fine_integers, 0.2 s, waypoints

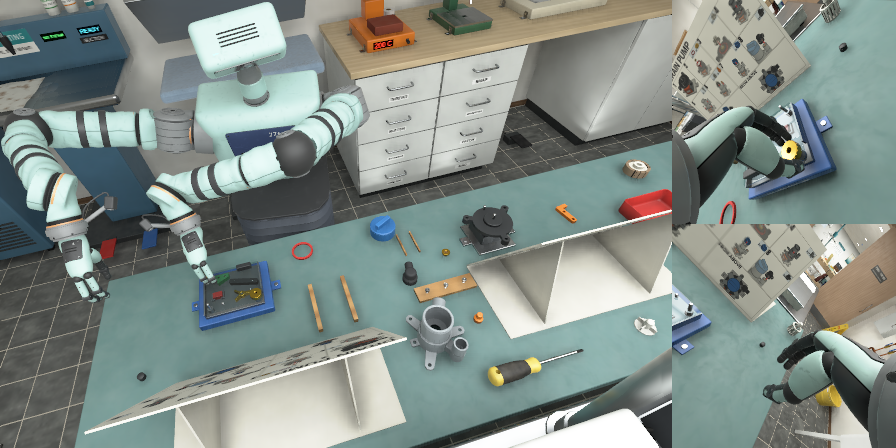R 529 -318 154, 0 0 -100, 99 17 0, 35, tips 12 16 105, 18 63 105, 3 63 106. L 460 -154 60, 0 0 -100, -90 -43 0, 31, tips 13 -17 105, 17 -60 106, 3 -62 106. Base. Camera 973 164 738, -67 0 -74, 9 99 -8
52855,-31846,15356,-20266,-23985,36,3516,1239,1554,10469,1795,6315,10522,326,6345,10557,46048,-15420,5992,26596,-16712,-33,3129,1261,-1709,10489,1745,-5998,10573,338,-6199,10550,0,0,0

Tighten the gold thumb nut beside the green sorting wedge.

52832,-31867,15362,-20265,-23985,34,3504,1250,1530,10470,1791,6323,10520,329,6351,10554,46026,-15424,5987,26585,-16733,-50,2024,1261,-2309,10489,1745,-5298,10573,338,-5599,10550,-6,-4,-1
